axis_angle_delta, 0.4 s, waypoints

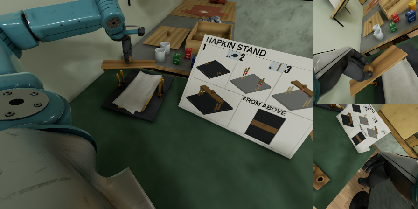R 475 -228 167, 0 0 -100, 76 65 0, 30, tips 15 25 124, 21 69 126, 4 70 125. L 414 585 171, 0 1 -100, -59 -81 -1, 17, tips 15 -30 124, 21 -65 125, 4 -60 125. Base. Head 51 46. Camera 152 63 481, 43 55 -72, 78 -62 0

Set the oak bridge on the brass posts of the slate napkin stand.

right position: 0.0 0.0 0.0; gripper: 3.0; thumb: 0.0 0.0 0.0; middle: 0.0 0.0 0.0
left position: 1.7 -3.6 0.3; rotation: -0.02 0.00 -1.00 17.0; gripper: 0.3; thumb: 0.1 -1.4 -0.4; index: 0.0 0.9 -0.3; middle: 0.1 0.3 -0.1
base: 0.0 0.0 0.0
head: -0.1 0.0
